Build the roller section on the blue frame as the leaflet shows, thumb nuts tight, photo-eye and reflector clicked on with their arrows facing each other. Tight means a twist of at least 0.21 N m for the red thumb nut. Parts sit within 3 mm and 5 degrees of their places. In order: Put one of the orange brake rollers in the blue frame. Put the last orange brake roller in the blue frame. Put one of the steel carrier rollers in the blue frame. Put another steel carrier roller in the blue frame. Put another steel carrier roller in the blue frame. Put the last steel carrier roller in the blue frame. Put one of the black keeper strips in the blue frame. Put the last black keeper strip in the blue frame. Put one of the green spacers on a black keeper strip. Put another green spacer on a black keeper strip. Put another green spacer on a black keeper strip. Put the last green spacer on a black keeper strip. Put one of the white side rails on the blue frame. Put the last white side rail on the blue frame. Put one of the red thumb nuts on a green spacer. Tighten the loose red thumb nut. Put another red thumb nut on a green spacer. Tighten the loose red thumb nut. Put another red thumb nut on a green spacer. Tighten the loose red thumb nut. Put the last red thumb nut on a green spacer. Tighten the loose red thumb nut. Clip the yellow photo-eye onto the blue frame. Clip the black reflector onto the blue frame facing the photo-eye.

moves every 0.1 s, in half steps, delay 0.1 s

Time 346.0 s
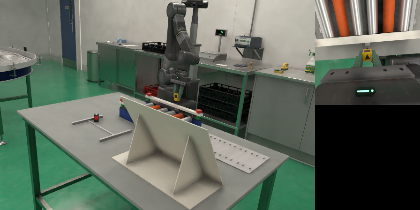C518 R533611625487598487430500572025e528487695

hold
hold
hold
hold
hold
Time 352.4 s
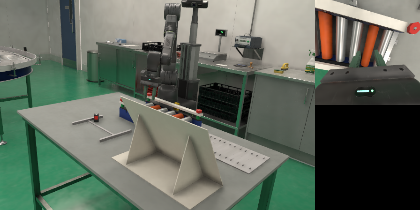C518 R489611612494600492410498544041e520490679

R391504473506474500500
R391504473504474500505
R393506473504476500500
R393506473504476500500
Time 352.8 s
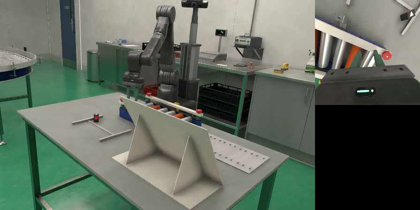C518 R465612606496600495404497526036e509494667

R393504473504476500500
R393504475504476498500
R395506475504476498500
R401514475502478498500
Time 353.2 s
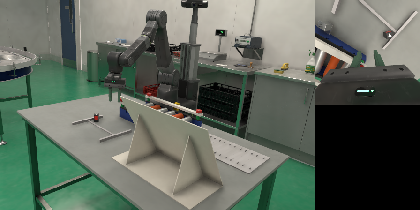C518 R441613600499600498400499508036e495502656

R415532478502480500500
R431546483502484500500
R459546490500490500500
R486538499
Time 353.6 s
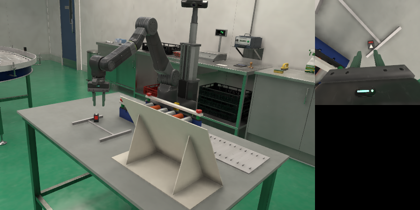C518 R422620594501600500400501493036e482513647

R500524502
R500512502
R500504500
hold
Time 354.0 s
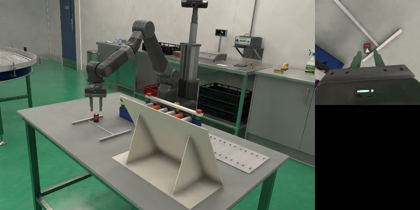C518 R420626594500600500400500491036e479516644

hold
R502498502
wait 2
R504498504
hold
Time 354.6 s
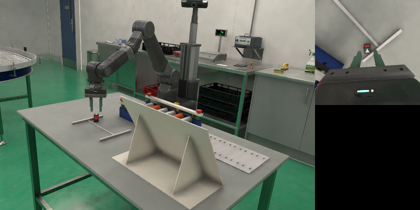C518 R420626594500600500400500491036e479516644

hold
hold
R502514500
R502528500500502500500
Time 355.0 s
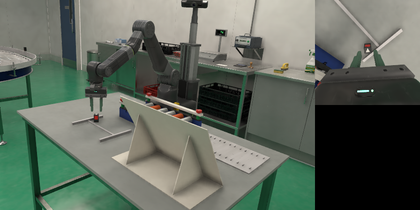C518 R420626594500600500400500491036e479516644

R502540502
R500544502
R500538502
R500524502
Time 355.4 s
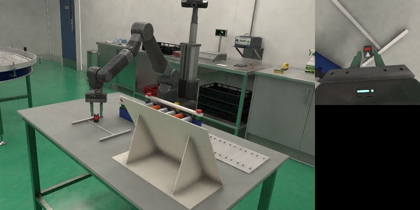C518 R421634594500600500400500492036e477520642

R502510502
hold
hold
R500498502500500500474
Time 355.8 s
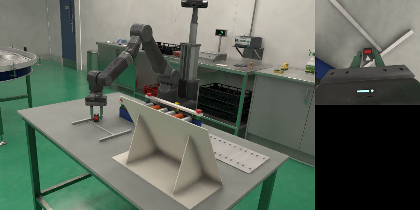C518 R421638594500600500400500492036e476521640

hold
hold
hold
hold
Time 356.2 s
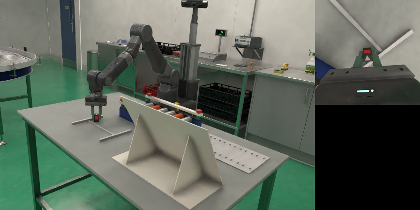C518 R420638594500600500400500492025e476521640

hold
R502480502
R506460502500496500500
R514456499500488500500
R520462495500480500500
